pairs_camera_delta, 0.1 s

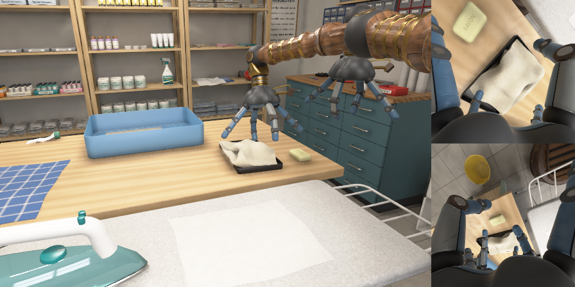R 427 -102 950, 1 94 35, -79 22 -58, 75, tips 0 -47 179, 146 0 158, 0 47 179, -146 0 158. L 173 -25 1034, 9 100 4, 22 2 -97, 167, tips 0 93 179, 144 0 160, 0 -93 179, -146 0 158. Camera 424, -2 -94 -35

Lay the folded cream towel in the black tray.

R: position x=+0 y=+0 z=+0 rotation rx=+0.0 ry=+0.0 rz=-0.1 grip=+1 thumb thumb_x=+0 thumb_y=-1 thumb_z=+0 index index_x=+1 index_y=+0 index_z=+0 middle middle_x=+0 middle_y=+0 middle_z=+0 ring ring_x=+0 ring_y=+0 ring_z=+0 | L: position x=+5 y=-1 z=+11 rotation rx=-0.2 ry=+0.1 rz=-0.2 grip=+1 thumb thumb_x=+0 thumb_y=+0 thumb_z=+0 index index_x=+3 index_y=+0 index_z=-3 middle middle_x=+0 middle_y=+0 middle_z=+0 ring ring_x=+0 ring_y=+0 ring_z=+0
